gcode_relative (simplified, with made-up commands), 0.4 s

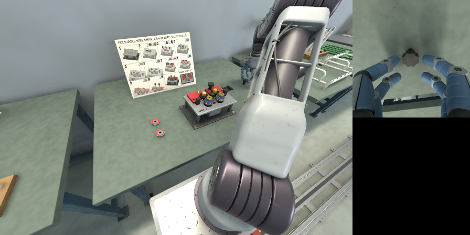R 771 -567 42, -3 -17 -98, 98 -19 1, 40, tips 18 -28 146, 18 28 147, -18 27 146, -18 -28 146. Base. Head -24 48. Camera 316 158 443, 61 -27 -74, -41 -91 0

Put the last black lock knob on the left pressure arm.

G91 G1 X0.0 Y0.1 Z-0.8 A0.0 B0.0 C0.0 S29.5
M100 (thumb) 0.0 6.1 0.0
M100 (index) 0.0 -7.3 0.1
M100 (middle) 0.0 -6.4 0.2
M100 (ring) 0.0 6.1 0.0
